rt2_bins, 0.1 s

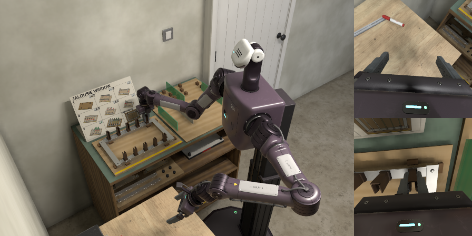R 446 -593 63, 0 0 -100, -94 -35 0, 15. L 473 273 266, 56 -32 -77, -50 -87 0, 110. Base. Camera 648 1083 1425, -18 -75 -63, -97 25 -2

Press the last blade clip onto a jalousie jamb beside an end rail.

0 128 128 126 128 128 128 255 128 128 128 128 128 128 0 128 128 128
